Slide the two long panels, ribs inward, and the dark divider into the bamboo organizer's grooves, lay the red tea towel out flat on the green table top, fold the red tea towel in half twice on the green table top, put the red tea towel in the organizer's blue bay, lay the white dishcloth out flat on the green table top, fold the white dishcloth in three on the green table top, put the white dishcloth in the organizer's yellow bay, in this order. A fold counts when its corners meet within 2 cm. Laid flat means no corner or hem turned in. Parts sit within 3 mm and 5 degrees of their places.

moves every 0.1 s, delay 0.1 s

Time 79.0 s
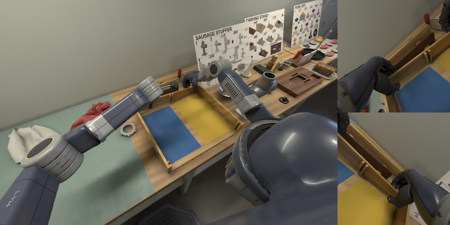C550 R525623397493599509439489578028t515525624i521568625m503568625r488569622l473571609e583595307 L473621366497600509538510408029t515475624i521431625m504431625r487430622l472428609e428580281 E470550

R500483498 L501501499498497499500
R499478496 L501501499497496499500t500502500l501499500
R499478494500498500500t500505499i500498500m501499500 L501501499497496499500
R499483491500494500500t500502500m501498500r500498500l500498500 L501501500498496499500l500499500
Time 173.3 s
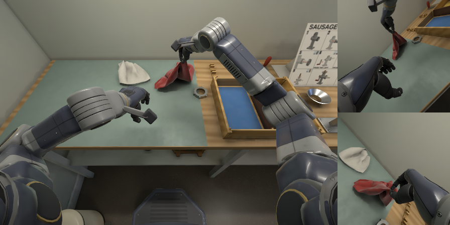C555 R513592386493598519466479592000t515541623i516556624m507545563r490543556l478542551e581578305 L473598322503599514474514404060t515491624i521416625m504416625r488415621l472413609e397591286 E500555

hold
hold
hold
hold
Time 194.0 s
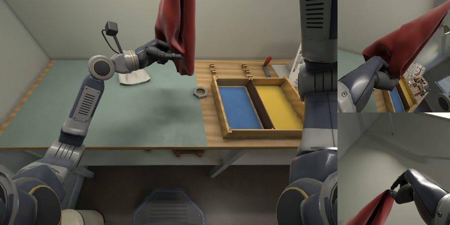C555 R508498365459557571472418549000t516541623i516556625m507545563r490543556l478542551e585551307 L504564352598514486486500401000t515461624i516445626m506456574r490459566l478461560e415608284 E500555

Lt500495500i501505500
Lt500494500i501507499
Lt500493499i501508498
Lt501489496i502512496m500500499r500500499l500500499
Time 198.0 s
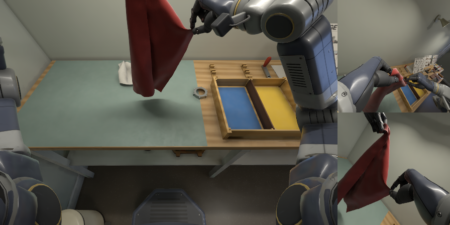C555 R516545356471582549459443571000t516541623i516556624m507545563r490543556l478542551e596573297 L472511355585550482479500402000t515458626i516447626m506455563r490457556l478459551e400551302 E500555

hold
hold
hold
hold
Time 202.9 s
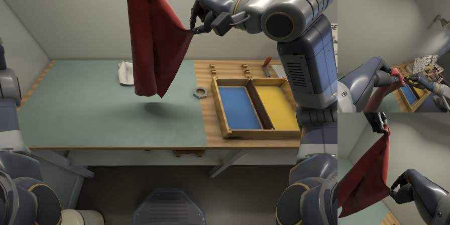C555 R516545356471582549459443571000t516541623i516556624m507545563r490543556l478542551e596573297 L472511355585550482479500402000t515458626i516447626m506455563r490457556l478459551e400551302 E500555

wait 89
R500499498 L499500499501500502500
R500498498500501500500 L497501498503499503500
R500496498500502500500 L495503498505498505500
R500495498500502500500 L493504498506497508500e492495493
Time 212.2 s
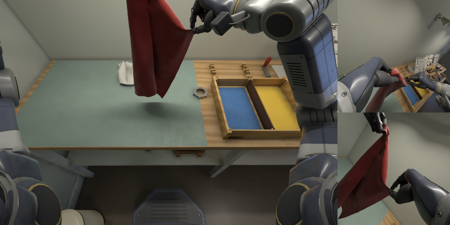C555 R516544355472582550460443572000t516541623i516556624m507545563r490543556l478542551e595572298 L471512355582555485480503402000t515458626i516447626m506455563r490457556l478459551e399551301 E500555

R500495498500502500500e501493502 L492505497507496509500
R500495498500503500500 L493505496508496509500
R500494499501503500500 L493504497508497509500
R500494499501503500500 L492505497508497509500
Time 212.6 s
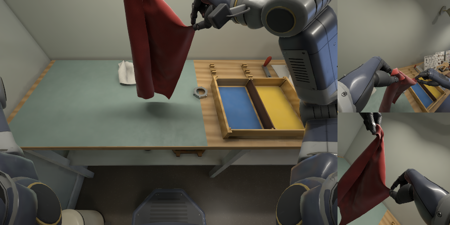C555 R516541355474582551463443573000t516541623i516556624m507545563r490543556l478542551e595568299 L467515355573568498485513402000t515458626i516447626m506455563r490457556l478459551e395548298 E500555

R501494499500503500500 L491505497508496509500
R500495499500503500500 L492506497507496509500
R500495499500503500500 L492506498507496510500
R500495498500502500500 L493505498508497510500
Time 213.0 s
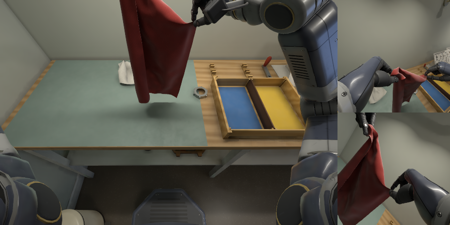C555 R516539356476582552466443575000t516541623i516556624m507545563r490543556l478542551e595565300 L463518355564576509488521403000t515458626i516447626m506455563r490457556l478459551e392548295 E500555

R500494498500502500500 L493505498508497509500
R500494499500503500500 L494506498508496509500
R500495499500503500500 L493506497508496509500
R501495498500503500500 L492506497507497509500
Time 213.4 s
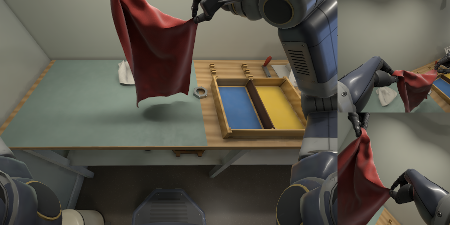C555 R516537355478582553469443576000t515541623i516556624m507545563r490543556l478542551e593562301 L459520355552583522490532406000t515458626i516447626m506455563r490457556l478459551e389548292 E500555

R500495498500503500500 L493506497507497509500
R500495499500503500500 L494506497508496509500
R500495499500502500500 L494507497508496509500e492500490
R500494498501502500500 L493507497508496509500
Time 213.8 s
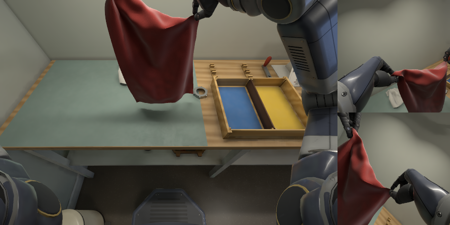C555 R516534355480582554472443577000t515541623i516556624m507545563r490543556l478542551e592559303 L455524355537586536490542410000t515458626i516447626m506455563r490457556l478459551e386548288 E500555

R500494498501503500500 L493506497508496509500
R500494498500503500500 L493507497507497509500
R500494499500503500500 L493507498507497509500
R500494499500503500500 L492507498508496510500
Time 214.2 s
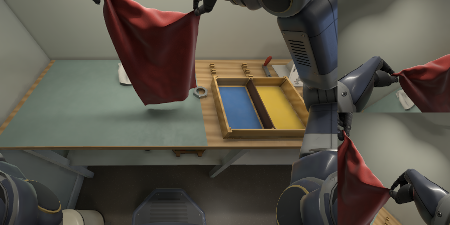C555 R516532355483582555476442578000t515541623i516556624m507545563r490543556l478542551e591556304 L452527355525585546488550414000t515458626i516448626m506455563r490457556l478459551e383549284 E500555

R500495499500502500500 L493507498508496509500
R500495498500502500500 L494506498507497508500
R501496498500502500500 L496504498505498506500
L497502498503498504500
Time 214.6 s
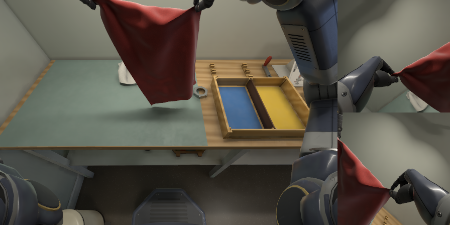C555 R516530355484582555478443579000t515541623i516556624m507545563r490543556l478542551e590553305 L448529355512582556486557419000t514458626i516448626m506455563r490457556l478459551e381550281 E500555

hold
R501499499
hold
hold
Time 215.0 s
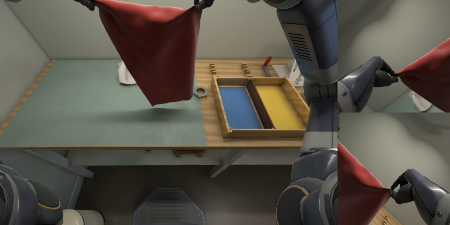C555 R516530355484582555478443579000t515541623i516556624m507545563r490543556l478542551e590553305 L448530355510582556486557419000t514458626i516448626m506455563r490457556l478459551e380550281 E500555

hold
hold
hold
hold
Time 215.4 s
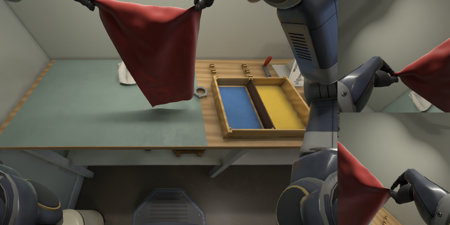C555 R516530355484582555478443579000t515541623i516556624m507545563r490543556l478542551e590553305 L448530355510582556486557419000t514458626i516448626m506455563r490457556l478459551e381550281 E500555

hold
hold
E500487
E500463
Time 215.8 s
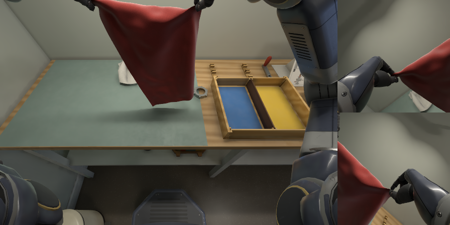C554 R516531355484582555478443579000t515541623i516556624m507545563r490543556l478542551e590554304 L448530355510582556486557419000t514458626i516448626m506455563r490457556l478459551e381550280 E500553

E500441
E500435
E500451
hold
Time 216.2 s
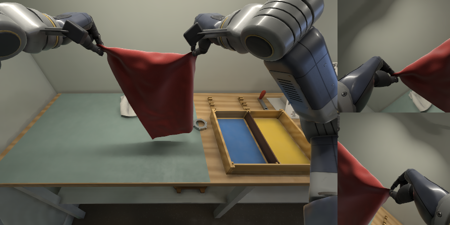C540 R516536351485582555478443579000t515541623i516556624m507545563r490543556l478542551e590559300 L448535351510582556486557419000t514458626i516448626m506455563r490457556l478459551e381555277 E500540

hold
hold
hold
hold
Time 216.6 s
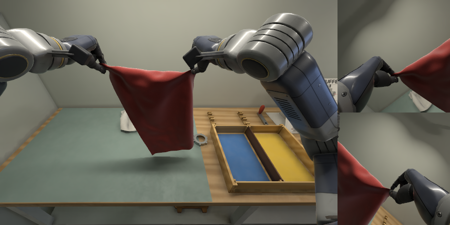C538 R516537351485582555478443579000t515541623i516556624m507545563r490543556l478542551e590560300 L448536351510582556486557419000t514458626i516448626m506455563r490457556l478459551e381556276 E500538

hold
hold
hold
hold
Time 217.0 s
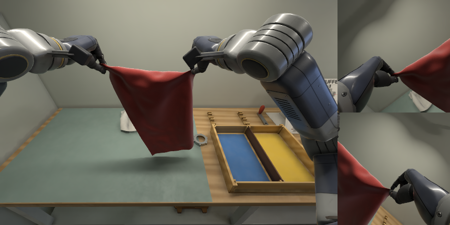C538 R516537351485582555478443579000t515541623i516556624m507545563r490543556l478542551e590560300 L448536351510582556486557419000t514458626i516448626m506455563r490457556l478459551e381556276 E500538

hold
hold
hold
hold
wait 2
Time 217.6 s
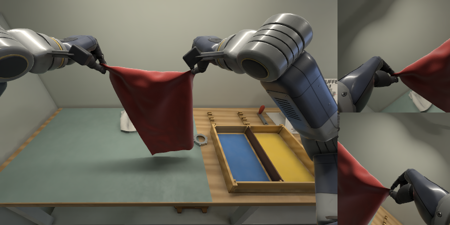C538 R516537351485582555478443579000t515541623i516556624m507545563r490543556l478542551e590560300 L448536351510582556486557419000t514458626i516448626m506455563r490457556l478459551e381556276 E500538

hold
hold
hold
hold
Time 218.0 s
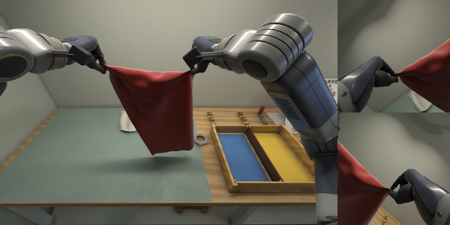C538 R516537351485582555478443579000t515541623i516556624m507545563r490543556l478542551e590560300 L448536351510582556486557419000t514458626i516448626m506455563r490457556l478459551e381556276 E500538

hold
hold
hold
hold
hold
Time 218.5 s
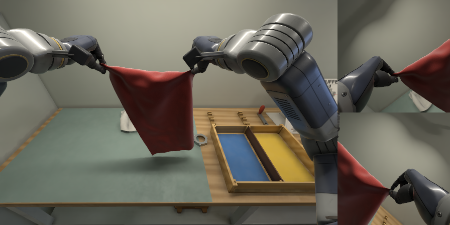C538 R516537351485582555478443579000t515541623i516556624m507545563r490543556l478542551e590560300 L448536351510582556486557419000t514458626i516448626m506455563r490457556l478459551e381556276 E500538

hold
hold
hold
hold
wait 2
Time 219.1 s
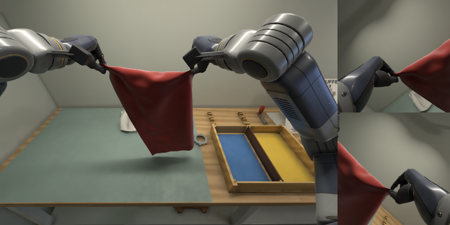C538 R516537351485582555478443579000t515541623i516556624m507545563r490543556l478542551e590560300 L448536351510582556486557419000t514458626i516448626m506455563r490457556l478459551e381556276 E500538

hold
hold
hold
hold
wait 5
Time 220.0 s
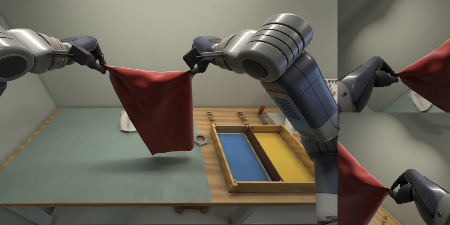C538 R516537351485582555478443579000t515541623i516556624m507545563r490543556l478542551e590560300 L448536351510582556486557419000t514458626i516448626m506455563r490457556l478459551e381556276 E500538

hold
hold
hold
hold
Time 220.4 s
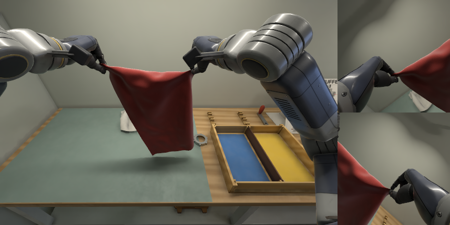C538 R516537351485582555478443579000t515541623i516556624m507545563r490543556l478542551e590560300 L448536351510582556486557419000t514458626i516448626m506455563r490457556l478459551e381556276 E500538

hold
hold
hold
hold
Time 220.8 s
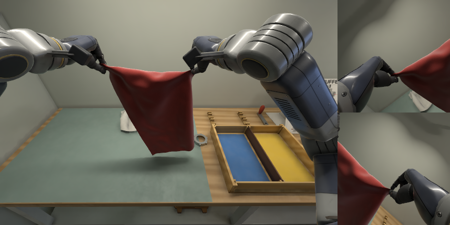C538 R516537351485582555478443579000t515541623i516556624m507545563r490543556l478542551e590560300 L448536351510582556486557419000t514458626i516448626m506455563r490457556l478459551e381556276 E500538

hold
hold
hold
hold
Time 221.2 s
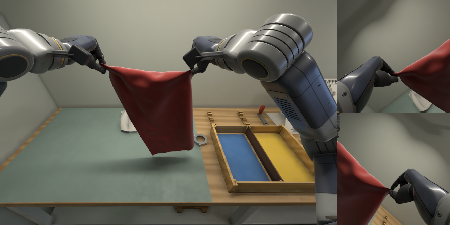C538 R516537351485582555478443579000t515541623i516556624m507545563r490543556l478542551e590560300 L448536351510582556486557419000t514458626i516448626m506455563r490457556l478459551e381556276 E500538

hold
hold
hold
hold
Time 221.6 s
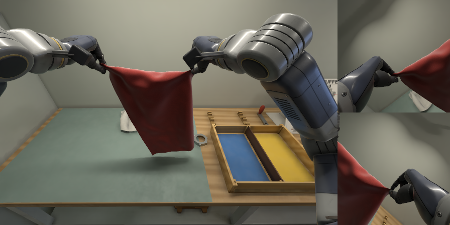C538 R516537351485582555478443579000t515541623i516556624m507545563r490543556l478542551e590560300 L448536351510582556486557419000t514458626i516448626m506455563r490457556l478459551e381556276 E500538

hold
hold
hold
hold
